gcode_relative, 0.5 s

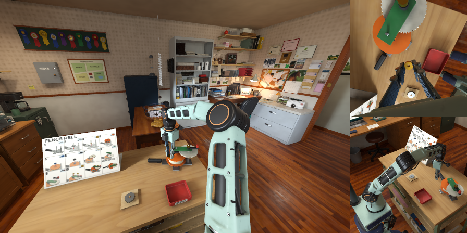R 560 -111 170, 0 0 -100, -90 -43 0, 24. Camera 5 98 682, 84 -37 -39, -40 -92 0

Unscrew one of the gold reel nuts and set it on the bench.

G91 G1 X-21.9 Y29.9 Z-20.4 A-0.2 B-0.3 C-19.8 S13.7
